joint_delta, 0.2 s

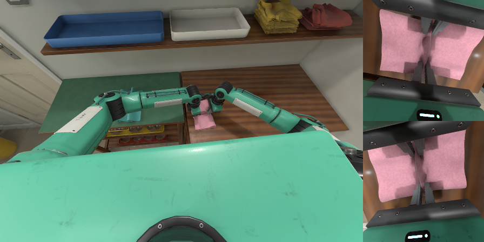R joints 32 45 -54 103 58 -81 -47, 505 -231 780, 0 17 -98, 100 4 1, 8. L joints 60 3 -93 79 62 -71 -8, 500 -144 779, 1 -18 -98, -100 -4 0, 8. Torso joints 696. Base. Camera 115 -7 1467, 45 -5 -89, -11 -99 0

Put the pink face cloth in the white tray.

R498498498492500501497496 L497499498494499502498497 T499 B500500500
